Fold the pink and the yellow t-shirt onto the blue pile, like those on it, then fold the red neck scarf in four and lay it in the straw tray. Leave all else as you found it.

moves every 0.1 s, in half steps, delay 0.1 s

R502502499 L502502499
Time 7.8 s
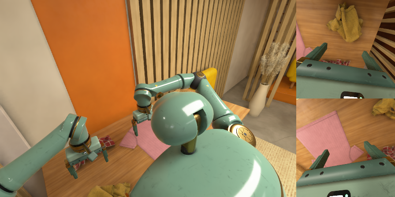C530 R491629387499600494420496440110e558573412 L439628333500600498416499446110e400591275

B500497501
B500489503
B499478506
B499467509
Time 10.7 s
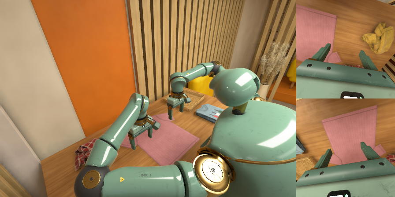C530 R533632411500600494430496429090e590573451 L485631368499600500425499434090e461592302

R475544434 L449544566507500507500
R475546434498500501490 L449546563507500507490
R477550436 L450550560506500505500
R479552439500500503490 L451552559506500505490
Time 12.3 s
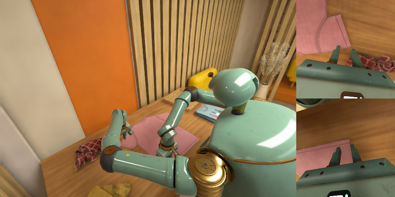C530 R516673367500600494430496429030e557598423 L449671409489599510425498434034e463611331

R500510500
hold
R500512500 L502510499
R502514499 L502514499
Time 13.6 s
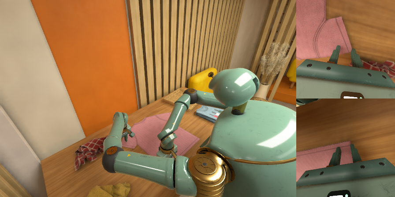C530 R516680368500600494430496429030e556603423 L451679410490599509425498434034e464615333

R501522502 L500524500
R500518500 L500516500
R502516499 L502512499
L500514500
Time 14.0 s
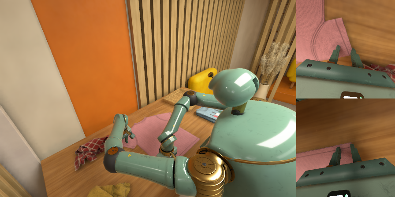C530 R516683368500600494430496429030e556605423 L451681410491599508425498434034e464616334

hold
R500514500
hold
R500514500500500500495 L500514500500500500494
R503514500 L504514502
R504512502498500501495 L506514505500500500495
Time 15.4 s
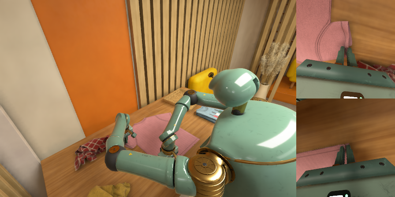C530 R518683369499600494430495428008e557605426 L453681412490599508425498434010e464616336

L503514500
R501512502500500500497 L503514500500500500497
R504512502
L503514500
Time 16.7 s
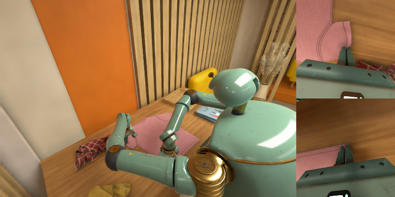C530 R518683370499600494431495428004e558604427 L453681412490599508425498434003e464615336

R506488505491500509500 L513460511500500507500e501480504
R508488504493500507500 L514462512501500509500
R508492504493500507500 L515468514503500508500
R507494507493500507500 L519472516500500507500
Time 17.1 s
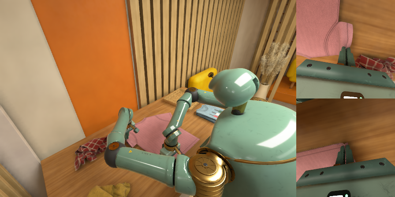C530 R519679371494599489431488429004e561603431 L456672415485598509425495434003e464612337

R509496509491500509500 L524472520501500512500
R511498509489500513500 L529474524500502514500
R513500508489500513500 L533478526499502516500e515466531
R513498511489500513500 L536478531500502517500e520458535
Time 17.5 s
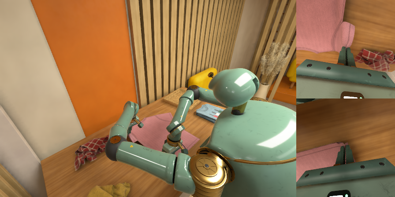C530 R521676372486597482432478430004e565603438 L460664419477597510425489435003e466606341

R513498511488500511500 L539478534500502517500e525468541
R515498511486500512500 L541478537500502517500
R516502513488500514500 L545482539500502517500
R515502514489500513500 L547486538502502516500e537464545
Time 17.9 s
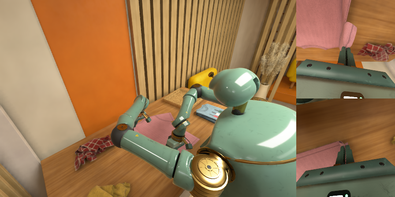C530 R524673375476593472435464433004e575606449 L469657428463592510427478436003e473598353

R510504507 L529496521
L509504506500500503500
R499510498500500500500
hold
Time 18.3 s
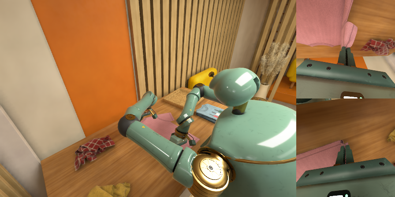C530 R525672376472591469437458434004e578607451 L474654432458590511428474436003e476594357

hold
hold
hold
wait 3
R509510506493500507500 L522518521499502508500
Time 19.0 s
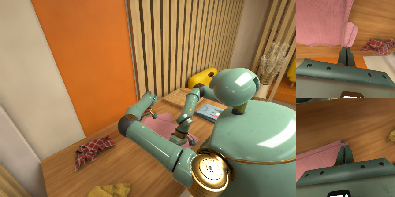C530 R525672376472591469437458435004e578607451 L474654432458590511428474436003e476594357

R518512514488500514500 L544528542499504516500
R523514518486500518500 L556534548499504520500
R520516515486500518500 L552536542499504520500e561500555
R516518513486500515500 L547538538499504520500
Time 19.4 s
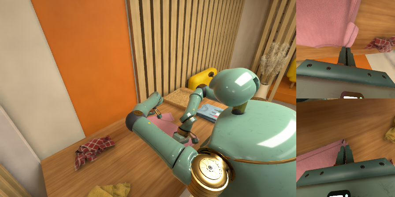C530 R528673379463585461442447439004e590614459 L483659440448585511430465438003e488595369

R516518513486500515500 L545538536499504520500
R515520511488500514500 L541540530500506517500
R513520508489500513500 L534540527499506516500
R510520507491500511500 L529546524498504514500
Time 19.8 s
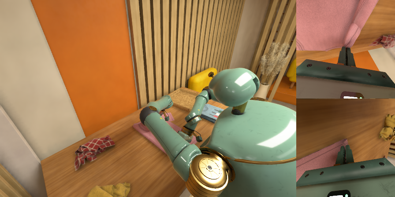C530 R531675382455576453448435445004e602621463 L491666448437577512433455441003e501600378

R510522507491500511500 L529550524498504514500
R509524509488500511500 L525552521498506514500
R507524507490500510500 L522550517499504513500
R505520504495500506500 L514534510500502507500
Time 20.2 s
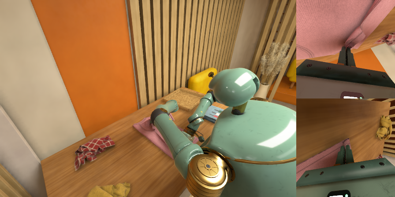C530 R533678383449568447454427450004e611627464 L497675453430570512437446444003e513609384

hold
hold
hold
hold
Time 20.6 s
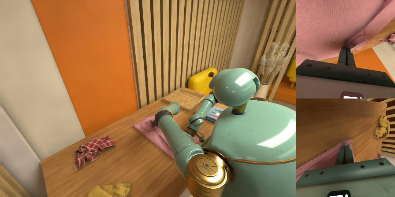C530 R533679384448566446455425451004e612628464 L498677454429569513438445444003e514610384

hold
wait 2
R499508496500500500514 L498508497501500502515
R495506493500500500518 L495506493501500502519
R495502493 L495506493
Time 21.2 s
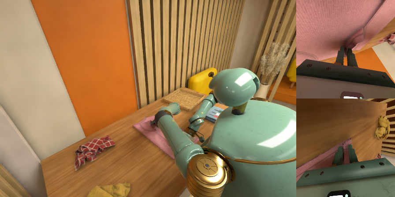C530 R533678383448566446455425451022e611628464 L497677453428568513438445444022e513609384

R500500497500500500504 L500504497500500500504
R508496504 L512498499
R513492511501500502504 L523490498500500500504
R520486518 L531484495
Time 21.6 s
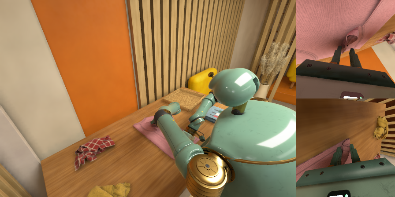C530 R534676384448566447455425451030e612627464 L499675453428568513438445444030e513608384

R529484524502500499500 L533480491499500498500
R530482525506500491500 L524482485501498492500
R530482528514500482500 L515484480501496484500
R528482532518500480500 L511484477501496480500
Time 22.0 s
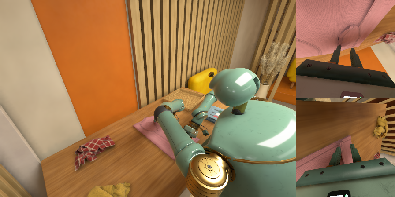C530 R540669390452572451451431447030e618616467 L505669450432573513435450443030e511601383

R528484536519500479504 L510484476502496479500e458478483
R530482542519500479500 L509486471503494480500e452484478
R530482545519500479500 L504486468503494480500
R530482550517500478500 L501486467502496479500
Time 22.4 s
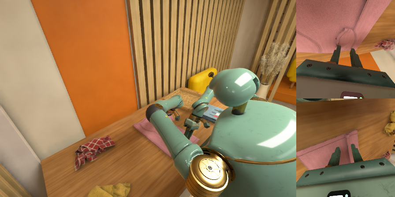C530 R547664399462584461442445439034e619606468 L508664445442581512431460440030e504597380

R531482554517500478500 L498486467501496480500
R536480558519500479500 L495488462502496482500
R538480561519498479500 L492490457503494480500
R539480565519500479500 L487490450502494479500
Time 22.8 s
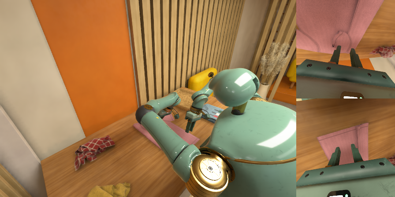C530 R556657414477594474435465432034e626592468 L507658436457589513427474437030e490593370

R536482565518500480500 L485490452501496480500
R523492540511500485500 L489496471
R508504514
hold
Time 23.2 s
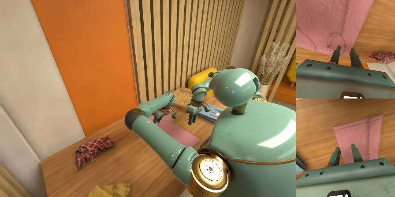C530 R561653423487597482432478430034e630587467 L505655430464593513426481435030e483592363

hold
R497508534504500499500 L514508482498498494500
R494508571508500497500 L530508466495498489500
R492510582508500497500e518492497 L538510463495498489500
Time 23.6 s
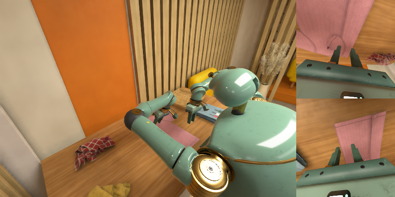C530 R560653428487598484432480430034e630587466 L508655427467594511426482435030e482592363

R490510579508500497500e508492497 L542510466495500489500
R490510576510500497500e500494497 L541510468495500489500
R490510573510500497500e499494498 L544510472494498487500
R488512570509502496500 L545510473494498487500
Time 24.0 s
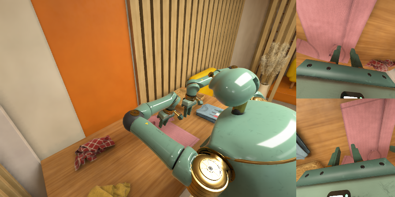C530 R558654448490599490431486429034e633586466 L518655419476597507425486435030e481593362

R486514566509502496500 L546510475495498489500
R482514562509500499500 L545508478496498488500
R482514557509500499500 L550510477496498488500e502520506
R479516554509500496500 L549510480495500489500e507522510
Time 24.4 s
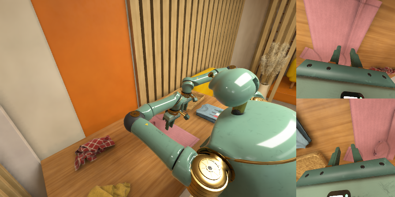C530 R554655462492600496431492428034e630585466 L529655414485599504425491434030e482596363

R475518552509500496500 L549510480495500489500
R475520547507500500500 L550514484496500491500
R474524543504500502500 L551518489497500492500
R472532544502500503500 L559526493498500494500
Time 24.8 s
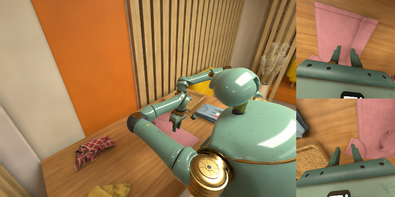C530 R548657473494600501431496428034e623586466 L540656411492600500425494435030e485599367

R471536542502500503500 L563534495499500496500
R472542540504500502500 L567542501499500496500
R473546539504500502500 L568548506498500494500
R472552540504500502500 L572554508498500494500
